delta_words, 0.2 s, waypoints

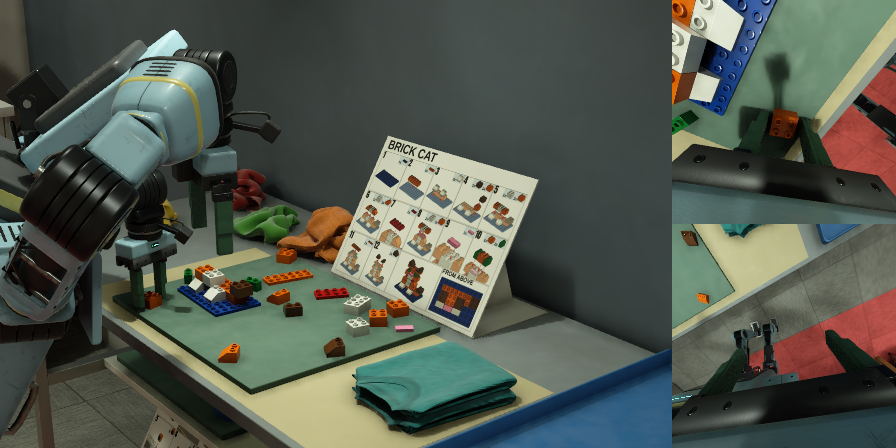R -172 473 1410, 0 100 0, 38 0 -92, 110. L -360 781 1951, 0 100 0, -60 0 -80, 44. Base. Camera 1613, 0 31 95, 100 1 0

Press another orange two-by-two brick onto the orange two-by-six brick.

L right 0 close 40 B500500500
